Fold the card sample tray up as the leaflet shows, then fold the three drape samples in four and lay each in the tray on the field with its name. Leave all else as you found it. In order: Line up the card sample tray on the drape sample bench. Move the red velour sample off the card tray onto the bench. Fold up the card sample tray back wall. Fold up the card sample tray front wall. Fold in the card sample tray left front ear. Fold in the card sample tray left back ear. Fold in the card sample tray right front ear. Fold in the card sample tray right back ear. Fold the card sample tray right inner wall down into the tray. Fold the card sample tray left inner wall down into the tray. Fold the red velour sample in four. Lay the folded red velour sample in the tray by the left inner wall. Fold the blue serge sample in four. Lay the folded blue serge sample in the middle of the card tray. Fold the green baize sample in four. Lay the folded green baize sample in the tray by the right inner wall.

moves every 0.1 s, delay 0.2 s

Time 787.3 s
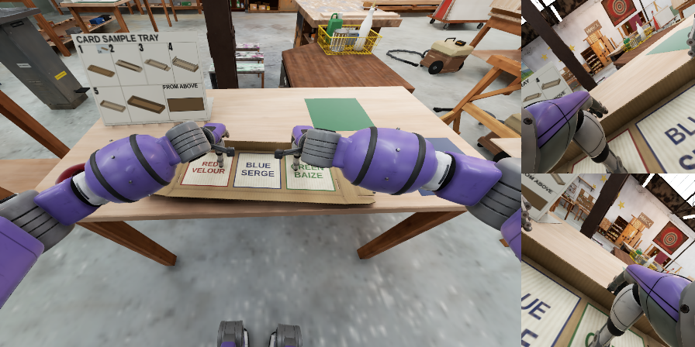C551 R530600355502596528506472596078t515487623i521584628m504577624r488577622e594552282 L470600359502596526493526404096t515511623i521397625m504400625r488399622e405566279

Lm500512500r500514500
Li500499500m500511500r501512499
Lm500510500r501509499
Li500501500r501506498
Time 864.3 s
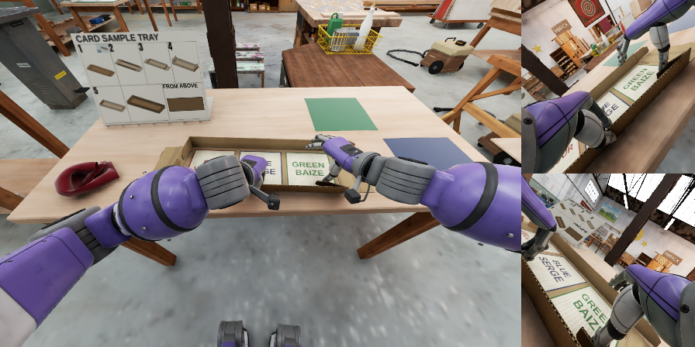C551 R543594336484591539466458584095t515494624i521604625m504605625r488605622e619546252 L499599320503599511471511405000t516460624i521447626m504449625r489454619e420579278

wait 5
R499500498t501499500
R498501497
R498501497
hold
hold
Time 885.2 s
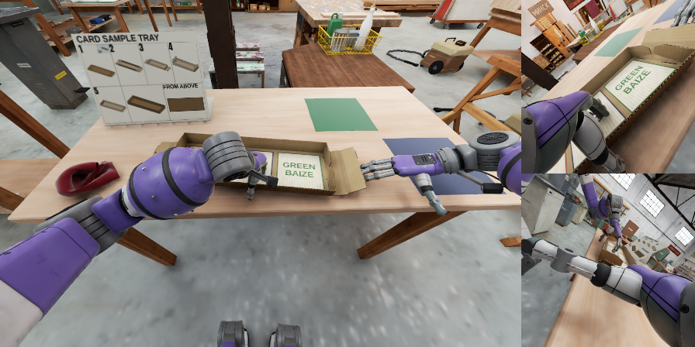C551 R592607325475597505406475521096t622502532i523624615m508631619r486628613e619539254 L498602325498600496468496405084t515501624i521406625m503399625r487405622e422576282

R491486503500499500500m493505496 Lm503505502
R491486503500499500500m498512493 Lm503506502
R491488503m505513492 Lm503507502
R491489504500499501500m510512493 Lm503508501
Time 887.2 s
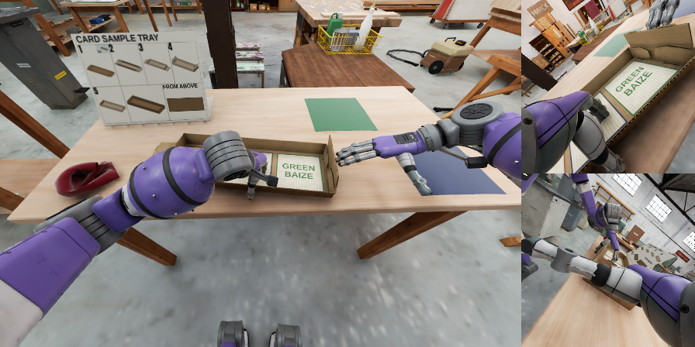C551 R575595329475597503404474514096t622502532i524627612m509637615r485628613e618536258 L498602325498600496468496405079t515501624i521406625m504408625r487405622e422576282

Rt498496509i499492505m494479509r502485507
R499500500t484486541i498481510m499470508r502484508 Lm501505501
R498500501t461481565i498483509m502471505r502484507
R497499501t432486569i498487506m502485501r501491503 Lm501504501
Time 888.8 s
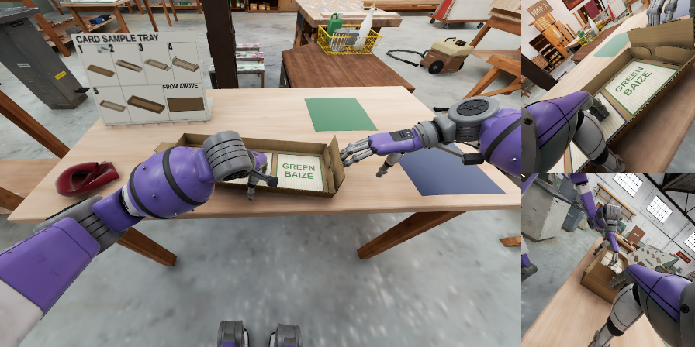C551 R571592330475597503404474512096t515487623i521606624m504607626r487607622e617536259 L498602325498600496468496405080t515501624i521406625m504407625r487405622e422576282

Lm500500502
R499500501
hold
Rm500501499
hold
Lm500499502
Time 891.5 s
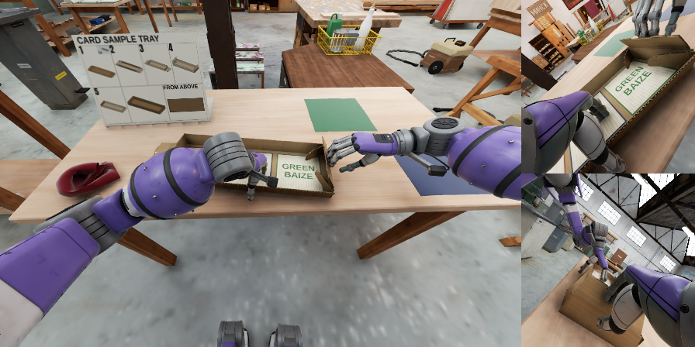C551 R555591332445583507417445511022t516528623i521564624m504566624r487571622e615546261 L498603325498600496468496405080t515501624i521406625m504406625r487405622e422577283

Ri500510502m500507502
Ri500510502m500506502
R497502501i501511502m500506502
hold
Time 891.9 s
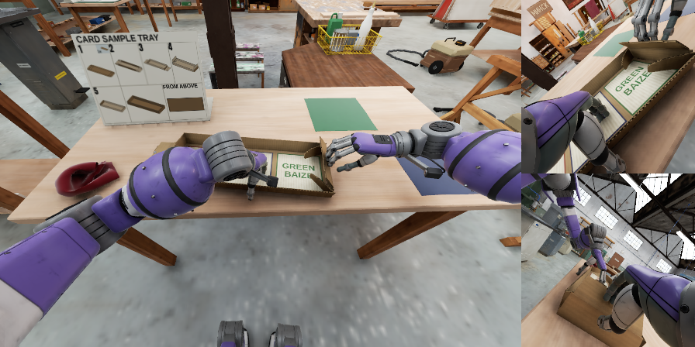C551 R554591332443582508419442511029t515524624i521566624m504569624r487571622e614547261 L498602325498600496468496405080t515501624i521406625m504406625r487405622e422576283

Ri501510502
hold
hold
Ri500507501
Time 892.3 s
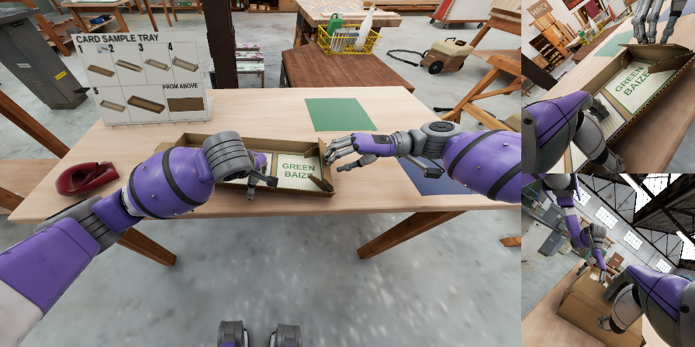C551 R554591332443582508419442511033t515523624i521571626m504572626r487571622e614547261 L498602325498600496468496405080t515501624i521406625m504406625r487405622e422576283

Rm499500500
Ri500506501
Rm500499500 Lm501496502
R500501501i500505500m500498499
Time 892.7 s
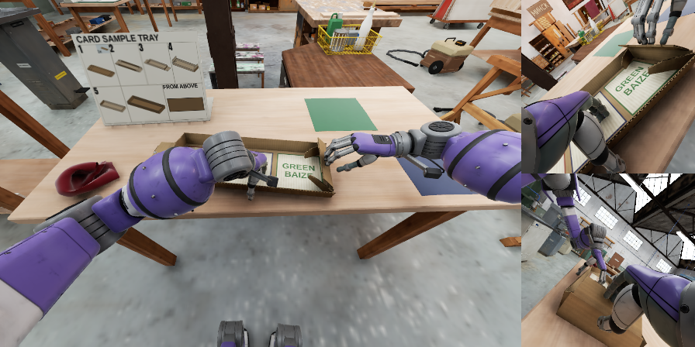C551 R554591332443582508419442511034t515523624i521572626m503573626r487571622e614547261 L498602325498600496468496405080t515501624i521406625m504406625r487405622e422576283

R502499500 Lm500496501
R504496500i500504500
R506495500m500499500e501502497
R507495500i500502500e501503497
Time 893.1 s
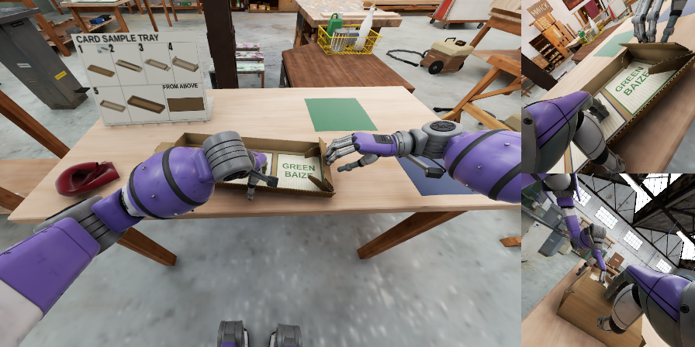C551 R555590332443582507419442511034t515523624i521573626m503571625r487571622e615546260 L498602325498600496468496405080t515501624i521406625m504406625r487405622e422576283

R508496500e501502497 Lm501496501
R508496500e501501498
R508496501i500501501e501501498
R507497500i500500501e501501498
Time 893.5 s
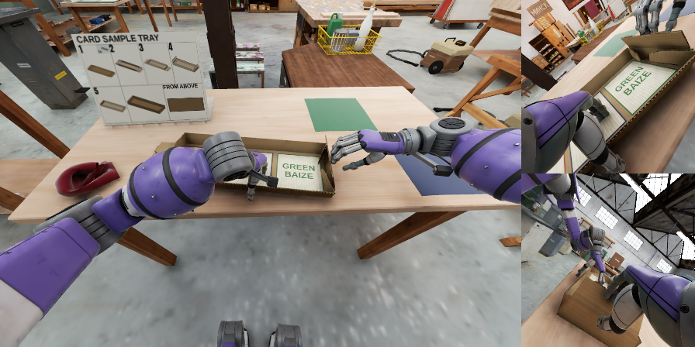C551 R558588332443582507419443511034t515523624i521573625m504571625r487571622e615547259 L498603325498600496468496405080t515501624i521406625m504406625r487405622e422576282

Ri500499500
hold
R500500501i500499500
Lm500496502
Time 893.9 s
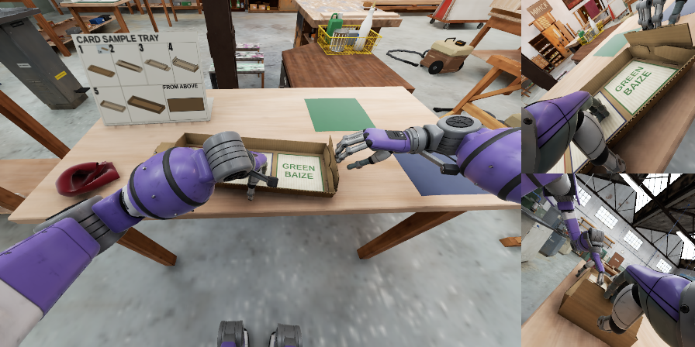C551 R560587331443582507419443511033t515523624i521572626m504571625r487571622e615548258 L498603325498600496468496405081t515501624i521406625m504406625r487405622e422576282

R499501501
R496502501
R493503501
R492504501e497508501
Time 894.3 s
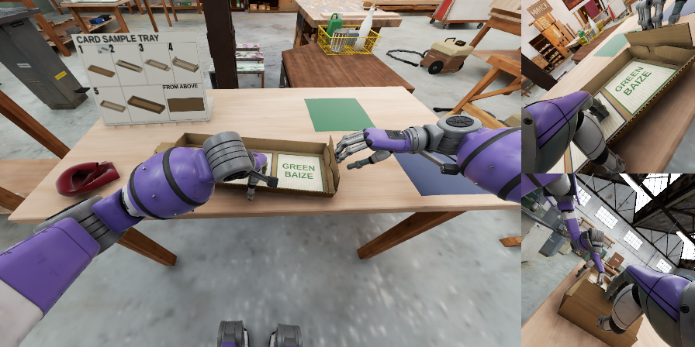C551 R559587331443582507419443511032t515523624i521570626m504570625r487571622e615548258 L498603325498600496468496405080t515501624i521406625m504406625r487405622e422576283

R493505502e497510501
R493506501e497509501
R494506501i500501499e497507501
R494506502e497506501
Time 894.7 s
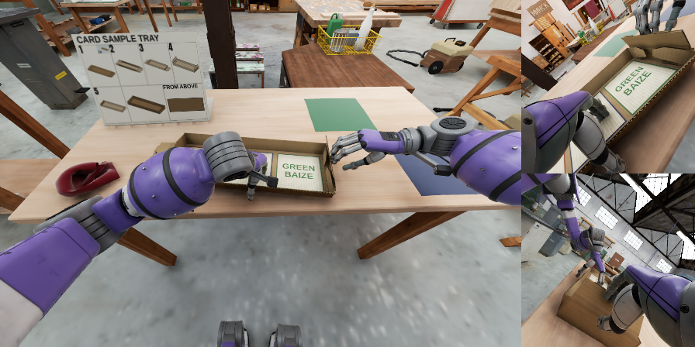C551 R556589332443582507419443511032t515523624i521570626m504570625r487571622e614550259 L498602325498600496468496405080t515501624i521406625m504406625r487405622e422576283

R495506501i500501500e497506502 Lm501496501
R497504501
R498503501
R499503501
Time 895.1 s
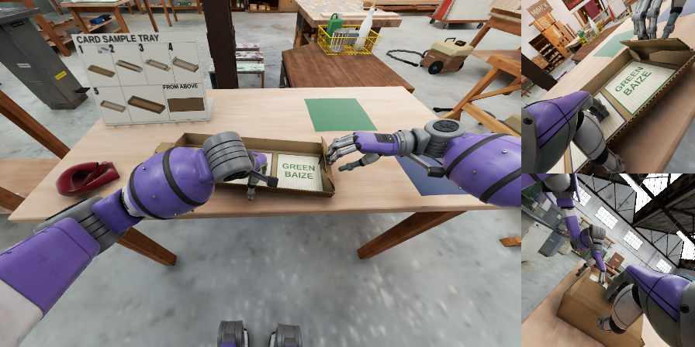C551 R555590332443582507419442511032t515523624i521570625m504570625r487571622e613553259 L498603325498600496468496405080t515501624i521406625m504406625r487405622e422576282

hold
Ri500501501
R499502501
R497500501
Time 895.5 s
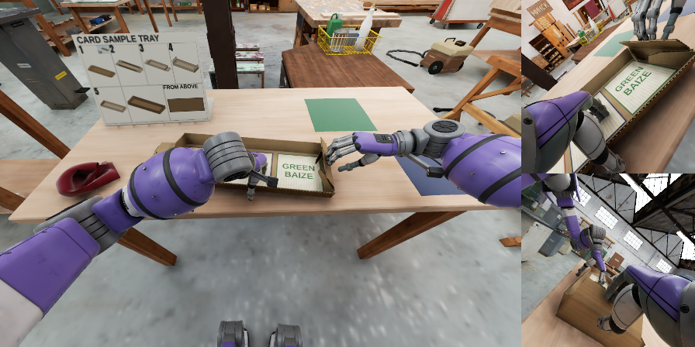C551 R555590332443582507419442511032t515523624i521570625m504570625r487571622e613553259 L498603325498600496468496405081t515501624i521406625m504405625r487405622e422577283

R494499501
R493499501i500502500
R492500502
R492502502i500506501
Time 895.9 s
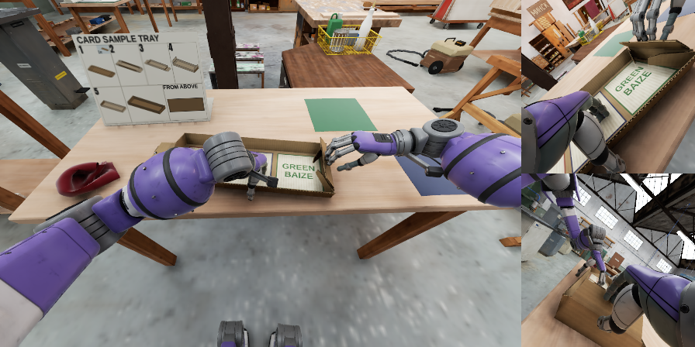C551 R553590332443582507419443511030t515523624i521567625m504570625r487571622e613553259 L498603325498600496468496405080t515501624i521406625m504406625r487405622e422576282

R492505502i500507501m501501501
R494507502
R496508502i500507501
R498507502
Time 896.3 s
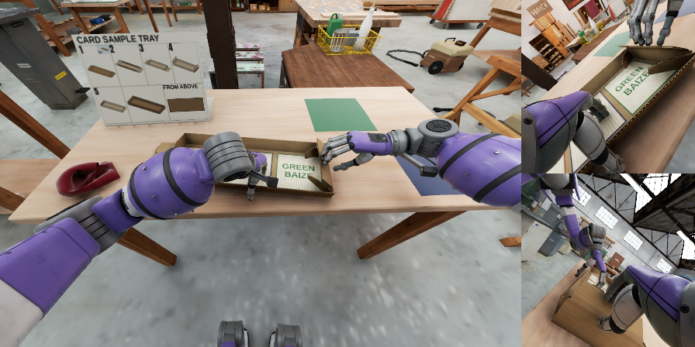C551 R551591332443582507419443511032t515523624i521569625m504570625r487571622e612554260 L498603325498600496468496405080t515501624i521406625m504406625r487405622e422576282

Rm500501500
Ri500499500
Ri500497500
Ri500496499m499500500
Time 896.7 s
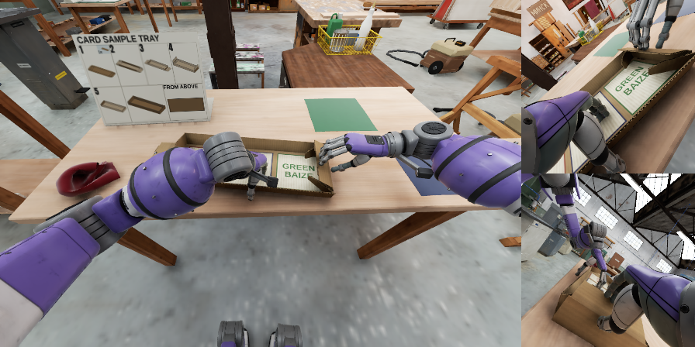C551 R550592333443582507419442511034t515523624i521574626m505571625r487571622e612554260 L498603325498600496468496405081t515501624i521406625m504405625r487405622e422577283

R501503501500500498500i500495499
R503505501
R505505501499500497500i500496500
R505506501499500496500m500499501
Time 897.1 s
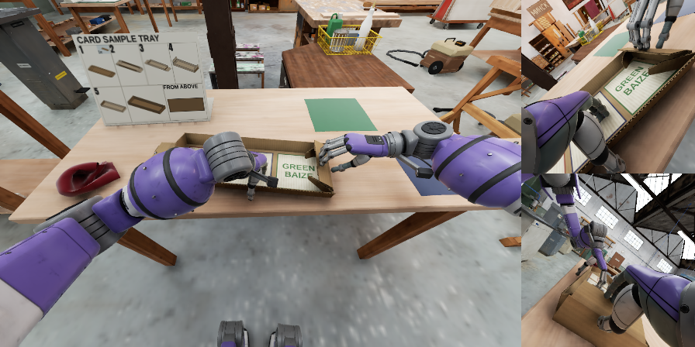C551 R550592333444582508418443510033t515523624i521571625m504571625r487571622e612554260 L498603325498600496468496405081t515501624i521406625m504405625r487405622e422577283

R504506500499500494500
R502507500499500494500
R502506500499500496500i501500500m500496500
Ri500502500m500495499
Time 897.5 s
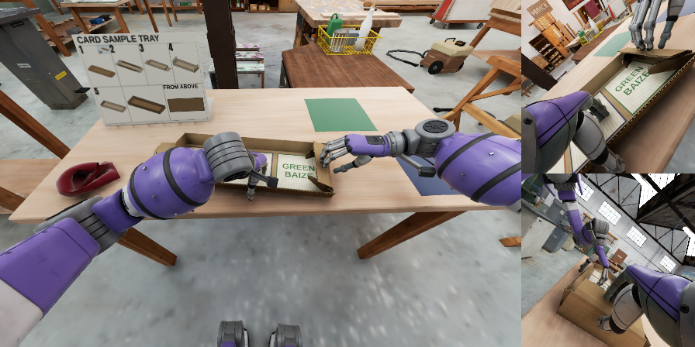C551 R552593333449586507415448511033t515523624i521568625m503574626r487571622e613553260 L498603325498600496468496405081t515501624i521406625m504405625r487405622e422576283

Ri500502500m501494499
Rm501494498
Rm501494498
Rm501494498
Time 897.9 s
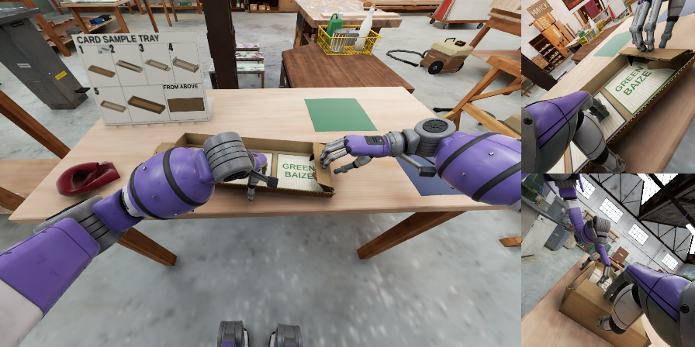C551 R552594332450586507415449511034t515523624i521570625m504573626r487571622e613553260 L498603325498600496468496405081t515501624i521406625m504405625r487405622e422577283

Rm500494499 Lm500497502
Rt500499500i500502500m500497499r500502500
R500504501499500498500t500493500i500508500m500504500r500507500
R499504501499500497500t500492500i500511500m500507500r500508500
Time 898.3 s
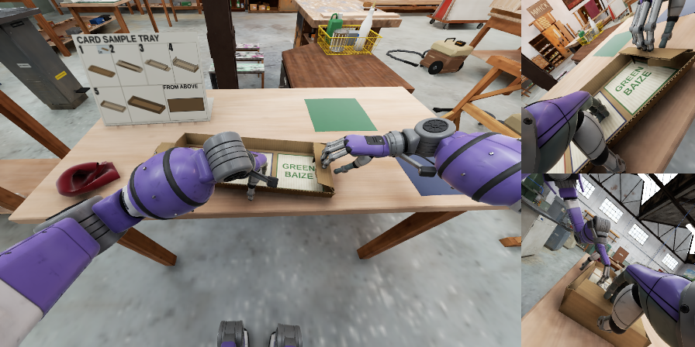C551 R552594332450586507415449511032t515523624i521570625m504570625r487571622e613553260 L498603325498600496468496405081t515501624i521406625m504405625r487405622e422577283

R497505501499500497500i500510500m500508501
R497505501500500497500i500503500m500508502
R497506501500500497500i500499500m500508502
R497506501499500497500i500497500m500507502
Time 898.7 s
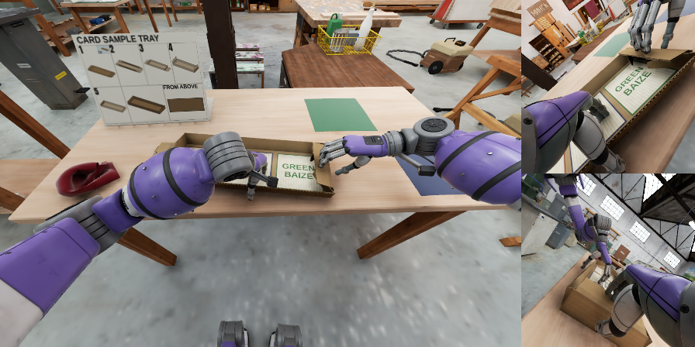C551 R552595332452588506413452512047t514515624i521582625m504574624r487579622e613553260 L498603325498600496468496405080t515501624i521406625m504406626r487405622e422576283

R497506500499499497500 Lm501496501
R498507500499499497500m499505502
R500508500499500497500m499505502
R501509500499500496500
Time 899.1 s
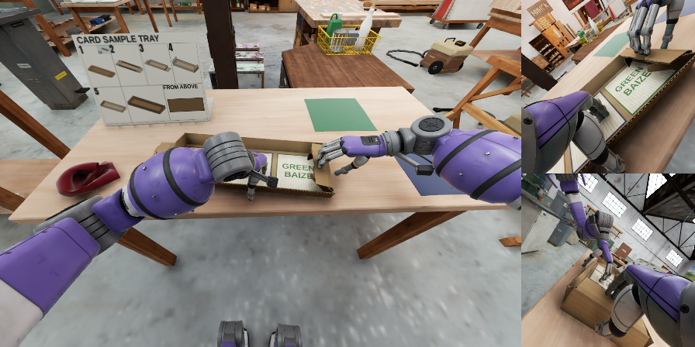C551 R551595333455589506412455511049t514515624i521579625m504578624r487579622e612552261 L498603325498600496468496405081t515501624i521406625m504406625r487405622e422576283

Rm499505503
hold
Ri500497500
Ri500496500m500503503 Lm501497501
